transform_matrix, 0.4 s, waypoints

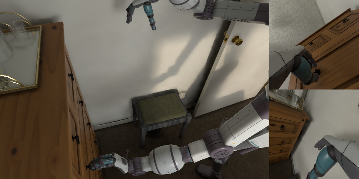R 725 115 545, 0 0 -100, 100 0 0, 119, tips 21 -14 152, 30 130 154, 6 130 155. L 648 710 98, 70 71 5, 3 4 -100, 26, tips 22 -33 153, 30 -78 155, 6 -81 154. Camera 314 898 1063, 32 -56 -76, -87 -50 0
right matrix: -0.001 1.000 0.000 0.725 1.000 0.001 -0.001 0.115 -0.001 0.000 -1.000 0.545; gripper: 0.119; thumb: 0.021 -0.014 0.152; index: 0.030 0.130 0.154; middle: 0.006 0.130 0.155
left matrix: 0.711 0.034 0.703 0.648 -0.704 0.037 0.710 0.710 -0.001 -0.999 0.050 0.098; gripper: 0.026; thumb: 0.022 -0.033 0.153; index: 0.030 -0.078 0.155; middle: 0.006 -0.081 0.154

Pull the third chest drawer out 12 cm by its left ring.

right matrix: 0.000 1.000 0.000 0.725 1.000 0.000 -0.001 0.115 -0.001 0.000 -1.000 0.545; thumb: 0.021 -0.013 0.152
left matrix: 0.711 0.035 0.703 0.648 -0.704 0.036 0.710 0.710 -0.001 -0.999 0.050 0.099; gripper: 0.013; thumb: 0.021 -0.040 0.153; index: 0.030 -0.070 0.155; middle: 0.006 -0.075 0.154
